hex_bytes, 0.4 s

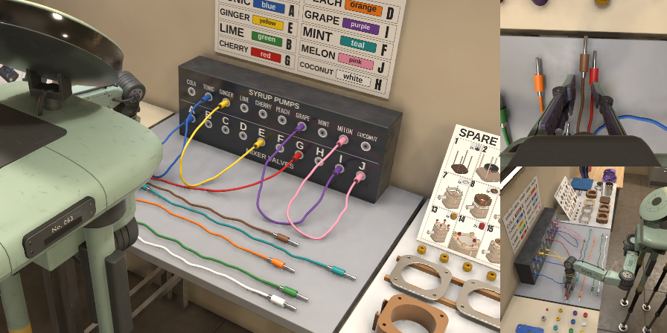R -334 890 1453, -20 97 13, 51 -1 86, 28. Base. Camera 923, 2 52 85, 100 -4 0

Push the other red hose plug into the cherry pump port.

8767D86EB8147C4806C3B800800800
